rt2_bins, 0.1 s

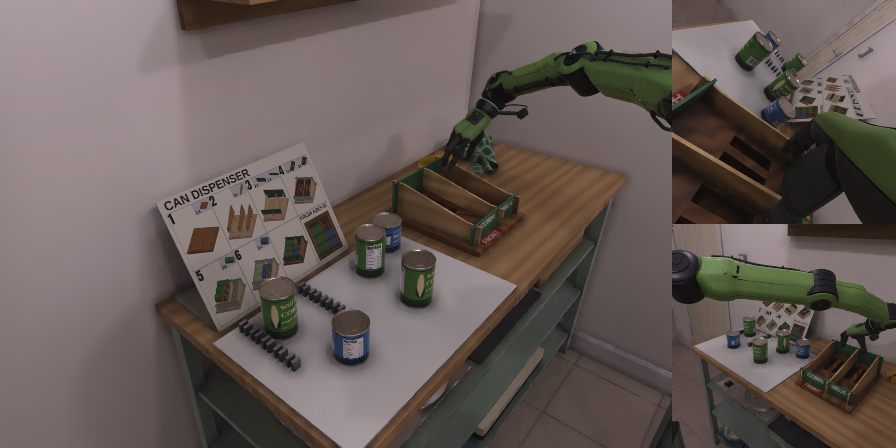R 256 -724 971, 22 -18 -96, 78 62 6, 88, tips 15 -4 125, 23 96 127, 6 101 125, -10 40 66. Base. Camera 699 522 1541, -6 -85 -52, -100 9 -2

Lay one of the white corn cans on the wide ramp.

0 141 143 124 144 133 119 79 128 141 129 129 122 129 128 122 128 128 128 127 128 128 128
